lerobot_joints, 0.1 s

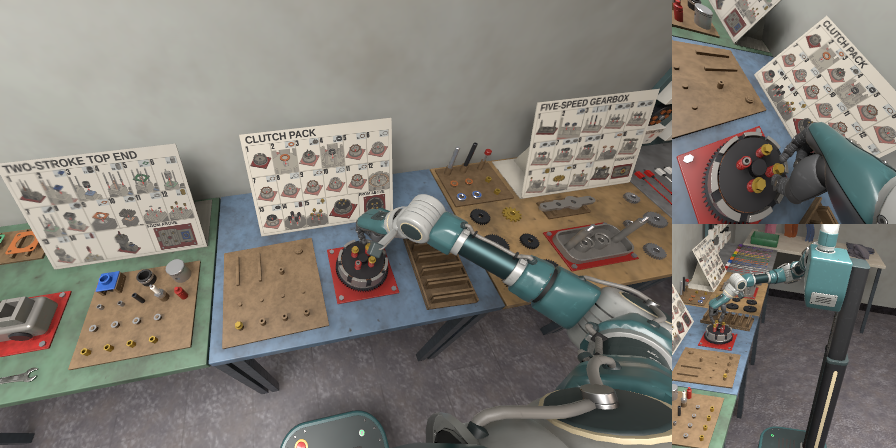R joints 24 53 -44 107 46 -53 12, 504 -178 905, 0 -2 -100, 87 50 -1, 10, tips 15 29 124, 15 64 125, 6 43 69, -10 39 62, -22 40 54. Torso joints 815. Base. Head -11 53. Camera 125 -19 1528, 59 -11 -80, -19 -98 0
{"j1.pos": 24.3, "j2.pos": 52.5, "j3.pos": -43.5, "j4.pos": 107.2, "j5.pos": 46.0, "j6.pos": -52.9, "j7.pos": 12.0, "grip.pos": 10, "thumb_x.pos": 14.8, "thumb_y.pos": 29.0, "thumb_z.pos": 124.3, "index_x.pos": 15.1, "index_y.pos": 64.1, "index_z.pos": 125.0, "middle_x.pos": 6.1, "middle_y.pos": 43.1, "middle_z.pos": 69.4, "ring_x.pos": -9.6, "ring_y.pos": 39.1, "ring_z.pos": 61.7, "little_x.pos": -21.7, "little_y.pos": 40.4, "little_z.pos": 54.5, "t1.pos": 815.4, "forward.pos": 0.0, "left.pos": 0.0, "turn_left.pos": 0.0, "pan.pos": -11.0, "tilt.pos": 53.0}

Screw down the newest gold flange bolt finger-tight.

{"j1.pos": 37.3, "j2.pos": 57.4, "j3.pos": -57.9, "j4.pos": 100.4, "j5.pos": 73.2, "j6.pos": -45.1, "j7.pos": -19.5, "grip.pos": 9, "thumb_x.pos": 15.2, "thumb_y.pos": 29.5, "thumb_z.pos": 124.7, "index_x.pos": 14.8, "index_y.pos": 64.5, "index_z.pos": 124.9, "middle_x.pos": 6.1, "middle_y.pos": 42.4, "middle_z.pos": 71.7, "ring_x.pos": -9.6, "ring_y.pos": 39.3, "ring_z.pos": 62.9, "little_x.pos": -20.7, "little_y.pos": 38.5, "little_z.pos": 56.8, "t1.pos": 814.7, "forward.pos": 0.0, "left.pos": 0.0, "turn_left.pos": 0.0, "pan.pos": -11.1, "tilt.pos": 52.9}
